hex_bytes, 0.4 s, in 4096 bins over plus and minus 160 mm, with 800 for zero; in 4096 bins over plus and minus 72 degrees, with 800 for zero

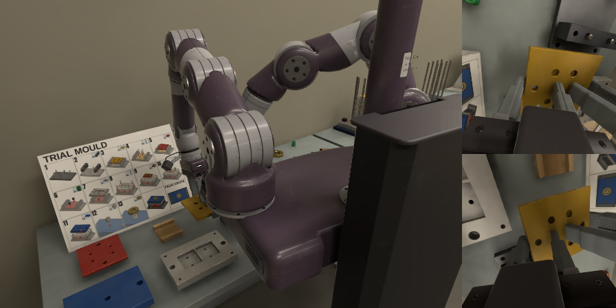R -80 548 752, -21 93 31, -50 -37 78, 37. L -126 549 821, 15 96 -23, 52 -28 -81, 46. Base. Camera 644, -2 44 90, 100 5 0

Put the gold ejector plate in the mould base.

7C47E77FF8008008009F383380D7FC800800800857800800800
